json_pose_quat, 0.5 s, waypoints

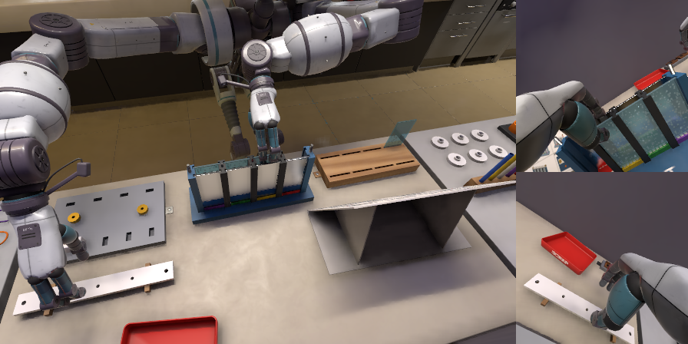R 820 -722 102, 3 0 -100, 98 -18 3, 59, tips 22 19 153, 30 98 155, 5 98 154. L 720 -243 163, 41 -7 -91, -89 18 -42, 9, tips 21 -41 153, 31 -72 156, 6 -70 153. Camera 1136 -459 669, -57 27 -78, 41 91 2
{"right": {"position": [0.820, -0.722, 0.102], "rotation": [0.011, 0.768, 0.640, 0.010], "gripper": 0.059, "thumb": [0.022, 0.019, 0.153], "index": [0.030, 0.098, 0.155], "middle": [0.005, 0.098, 0.154]}, "left": {"position": [0.720, -0.243, 0.163], "rotation": [0.141, -0.621, 0.754, -0.162], "gripper": 0.009, "thumb": [0.021, -0.041, 0.153], "index": [0.031, -0.072, 0.156], "middle": [0.006, -0.070, 0.153]}}

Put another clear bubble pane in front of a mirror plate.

{"right": {"position": [0.821, -0.722, 0.101], "thumb": [0.022, 0.018, 0.153]}, "left": {"position": [0.721, -0.243, 0.171], "rotation": [0.131, -0.624, 0.756, -0.151], "gripper": 0.011, "thumb": [0.021, -0.044, 0.153], "middle": [0.006, -0.078, 0.155]}}
